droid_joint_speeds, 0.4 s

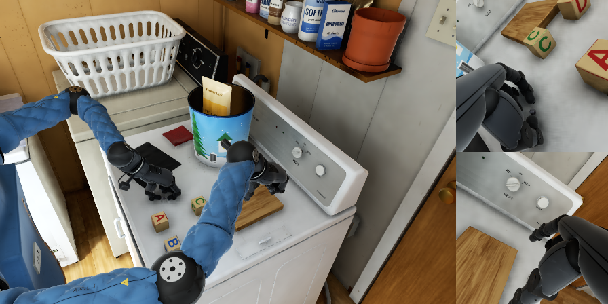R joints 102 21 -86 64 -113 68 -128, 726 -125 134, 1 10 -99, 100 -5 1, 66, tips 17 -9 123, 29 101 125, 6 44 75, -13 40 67. L joints 92 39 -97 122 44 -72 77, 497 99 -2, 0 0 -100, -97 26 0, 8, tips 17 -30 107, 25 -64 108, 6 -44 75, -13 -40 66. Torso joints 305. Camera 312 -605 782, 40 66 -64, 87 -49 3

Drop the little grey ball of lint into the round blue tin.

[0.00, 0.00, 0.00, 0.00, 0.00, 0.00, 0.00, 0.32, 0.000, 0.000, 0.000, 0.000, 0.000, 0.000, 0.000, 0.000, 0.000, 0.000, 0.000, 0.000, 0.00, 0.00, 0.00, 0.01, -0.01, 0.00, 0.00, 0.98, 0.000, 0.000, 0.000, -0.001, 0.008, 0.002, 0.000, 0.000, 0.000, 0.000, 0.000, 0.000, 0.000]
